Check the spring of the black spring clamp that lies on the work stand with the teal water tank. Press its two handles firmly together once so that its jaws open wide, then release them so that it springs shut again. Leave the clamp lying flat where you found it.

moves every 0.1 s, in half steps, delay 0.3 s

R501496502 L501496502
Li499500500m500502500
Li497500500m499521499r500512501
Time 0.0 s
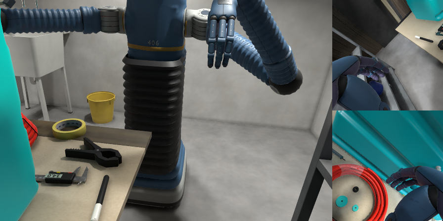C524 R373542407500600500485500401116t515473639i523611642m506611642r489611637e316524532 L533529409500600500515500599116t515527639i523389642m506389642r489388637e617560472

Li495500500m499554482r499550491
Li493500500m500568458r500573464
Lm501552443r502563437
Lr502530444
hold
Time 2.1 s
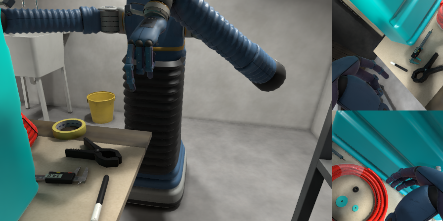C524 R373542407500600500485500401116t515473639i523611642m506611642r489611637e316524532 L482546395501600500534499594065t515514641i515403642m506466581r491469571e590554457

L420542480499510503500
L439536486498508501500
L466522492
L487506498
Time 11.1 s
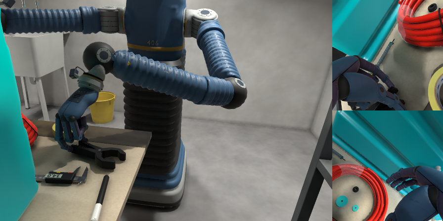C524 R373542407500600500485500401116t515473639i523611642m506611642r489611637e316524532 L445587389500600501543499590022t515487644i517436641m506464572r491467561e563571458

Lt500463500i503541484r500499496
Li504539485m501500496
Lt501467499i505531487m501500496r500499497
Lt501468499i505526489r500499497
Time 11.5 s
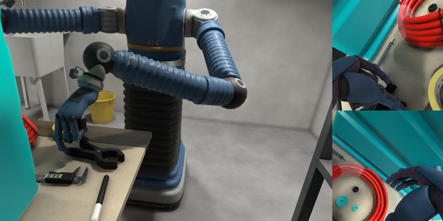C524 R373542407500600500485500401116t515473639i523611642m506611642r489611637e316524532 L444587389500600501543500590026t515488644i514430643m506464575r491468566e563571458

Lt498495500m500500496r500499497
Lt500477499
Lt502469499
Li503524490
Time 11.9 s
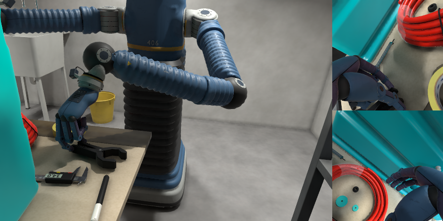C524 R373542407500600500485500401116t515473639i523611642m506611642r489611637e316524532 L444587389500600501543499590017t515482645i515438641m507463573r491466561e563571458

Li503525489
Lt502470499
hold
hold
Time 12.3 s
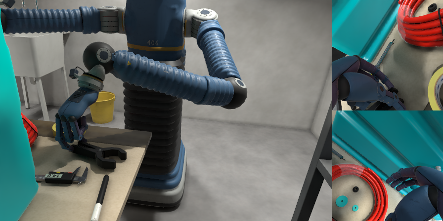C524 R373542407500600500485500401116t515473639i523611642m506611642r489611637e316524532 L445587389500600501543499590017t515482645i516438641m506462571r491466560e563571458

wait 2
Lt500494500i499503499m500503509r500502510
Lt500482500i500514495m500503506r500502507
Lt501469499i502528489m501502501r500500502
Lt501464499i504541484m501500496r500499496
hold
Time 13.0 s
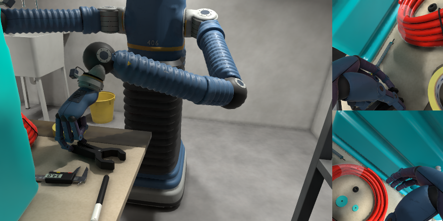C524 R373542407500600500485500401116t515473639i523611642m506611642r489611637e316524532 L445587389500600501543500590024t516485644i516429643m506464574r492468565e563571458

Lt500467498i501531486m500500496r500499497
Lt501468498i499526488m500500496r500499497
Lt499492499i499526488
Lt502474498
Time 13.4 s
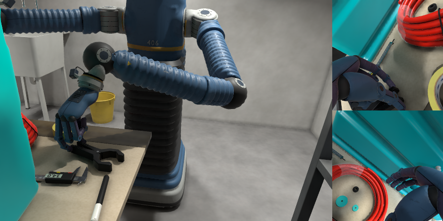C524 R373542407500600500485500401116t515473639i523611642m506611642r489611637e316524532 L444587389500600501543500590014t516480645i520439641m507463573r492467563e563571458

Lt503468498
Lt503465499
hold
Lt502472498i503527488
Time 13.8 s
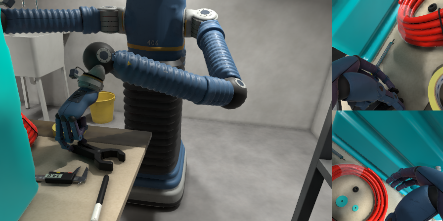C524 R373542407500600500485500401116t515473639i523611642m506611642r489611637e316524532 L444587389500600501543500590016t514482644i516439641m506463572r492466561e563571458

Lt501474498
hold
hold
hold
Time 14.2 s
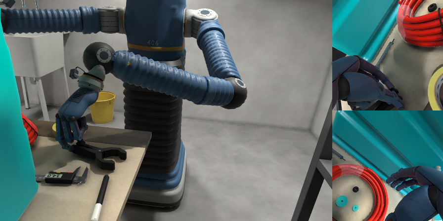C524 R373542407500600500485500401116t515473639i523611642m506611642r489611637e316524532 L445587389500600501543500590010t516476646i516439641m506463572r492466561e563571458

Lt500487500i501514495m500500499
Lt500501500i500501500m500500499
Li500501500m500500499
Lt501494500i501507498m500500501
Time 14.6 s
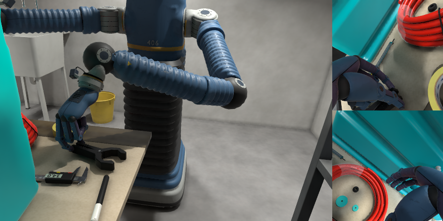C524 R373542407500600500485500401116t515473639i523611642m506611642r489611637e316524532 L445587389500600501543500590011t516476647i516438642m506463571r492466561e563571458

Lt501487501m500500501
Li501515497
Lt501484502i501515496r500500501
Lt501489502i500513496m500501504r500501505
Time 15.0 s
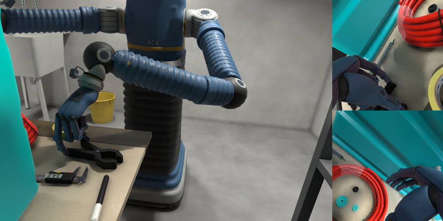C524 R373542407500600500485500401116t515473639i523611642m506611642r489611637e316524532 L444587389500600500543500590039t514495644i516419644m506463571r492466561e564571458

Lt501493501i500510496m500502506r500502507
Lt502496501i500509497m500501506r500502507
Lt501498501i500509498m500501505r500501505
Lt501501501i500507499
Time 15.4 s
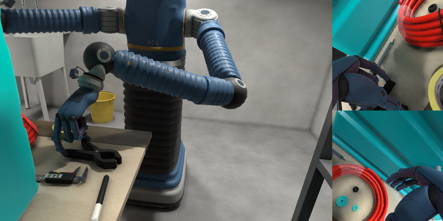C524 R373542407500600500485500401116t515473639i523611642m506611642r489611637e316524532 L444587389500600500543500590046t514500643i515414643m506465575r492467565e563571458

Lt501505501i500503499
Lt501506501i501501500
Lt501505501i501499500
Li500498501
